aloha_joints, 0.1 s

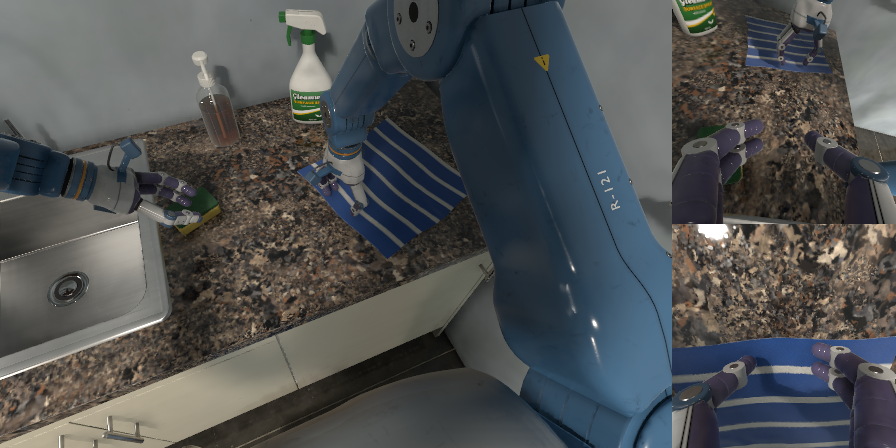R joints 127 0 91 -1 -34 -17, 582 -228 30, 2 0 -100, 95 30 2, 60, tips 0 -39 145, 12 38 146, -12 38 146. L joints 126 1 82 55 -63 -25, 599 61 127, -6 -73 -68, -97 -11 20, 45, tips 0 31 145, 12 -30 146, -12 -30 146. Torso joints 790. Camera 147 -28 631, 52 -22 -82, -38 -92 1
[2.196, 0.019, 1.435, 0.954, -1.095, -0.435, 0.35, 0.000, 0.031, 0.145, 0.012, -0.030, 0.146, -0.012, -0.030, 0.146, 2.222, 0.007, 1.593, -0.012, -0.591, -0.297, 0.48, 0.000, -0.039, 0.145, 0.012, 0.038, 0.146, -0.012, 0.038, 0.146, 0.790]

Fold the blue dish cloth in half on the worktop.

[2.196, 0.020, 1.436, 0.955, -1.095, -0.436, 0.36, 0.000, 0.032, 0.146, 0.012, -0.031, 0.146, -0.012, -0.031, 0.146, 2.193, 0.008, 1.585, -0.013, -0.568, -0.297, 0.48, 0.000, -0.039, 0.145, 0.012, 0.038, 0.146, -0.012, 0.038, 0.146, 0.790]
